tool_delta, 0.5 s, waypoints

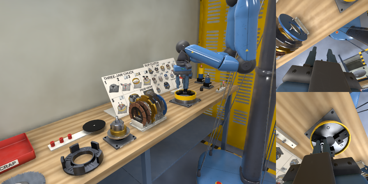R 344 425 1281, 0 100 0, 23 0 -97, 11. L 239 315 974, -1 100 0, 100 1 -5, 38. Base. Camera 533, -2 33 95, 100 7 0

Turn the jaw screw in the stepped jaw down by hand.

R500500499500500500519 L500500500 B500500500
